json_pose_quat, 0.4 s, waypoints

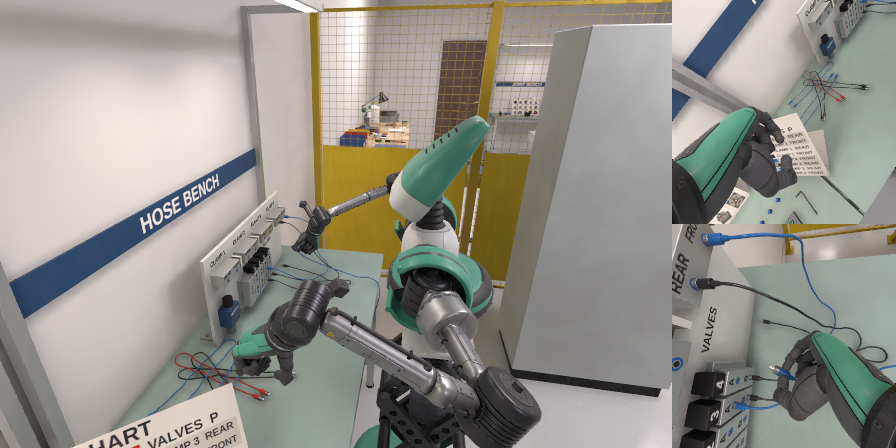R 524 -373 159, 67 33 -67, -14 -83 -54, 0, tips 18 36 105, 19 56 108, 7 45 63, -10 42 56, -22 42 51. L 290 482 380, 0 0 -100, -91 42 0, 10, tips 17 -29 107, 18 -65 108, 6 -44 74, -10 -40 66, -21 -39 60. Base. Camera 77 950 886, 18 -90 -40, -98 -20 -1
{"right": {"position": [0.524, -0.373, 0.159], "rotation": [0.243, -0.898, 0.164, -0.329], "gripper": 0.000, "thumb": [0.018, 0.036, 0.105], "index": [0.019, 0.056, 0.108], "middle": [0.007, 0.045, 0.063], "ring": [-0.010, 0.042, 0.056], "little": [-0.022, 0.042, 0.051]}, "left": {"position": [0.290, 0.482, 0.380], "rotation": [0.000, -0.538, 0.843, -0.001], "gripper": 0.010, "thumb": [0.017, -0.029, 0.107], "index": [0.018, -0.065, 0.108], "middle": [0.006, -0.044, 0.074], "ring": [-0.010, -0.040, 0.066], "little": [-0.021, -0.039, 0.060]}, "base": [0.000, 0.000, 0.000]}

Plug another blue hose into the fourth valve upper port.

{"right": {"position": [0.574, -0.343, 0.104], "rotation": [0.246, -0.927, 0.101, -0.263], "thumb": [0.020, 0.054, 0.094], "index": [0.023, 0.038, 0.096], "little": [-0.021, 0.041, 0.052]}, "left": {"rotation": [0.000, -0.538, 0.843, -0.002], "thumb": [0.017, -0.029, 0.106], "index": [0.017, -0.065, 0.108], "middle": [0.006, -0.044, 0.075], "ring": [-0.011, -0.040, 0.066], "little": [-0.021, -0.040, 0.059]}}
